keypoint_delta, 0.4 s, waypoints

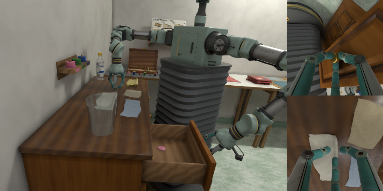R -150 352 1072, 0 100 1, 87 0 -50, 28, tips 0 -22 147, 19 11 146, -19 11 147. L 334 510 696, -53 79 32, -42 8 -90, 15, tips 0 17 147, 13 -7 145, -15 -6 146. Base. Camera 565, 3 35 94, 100 -7 0

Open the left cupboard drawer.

R500500500497499502505499498t500499500i500500500m500500500 L521501500505498513493501487t500475485i475515483m530514479 B500500500
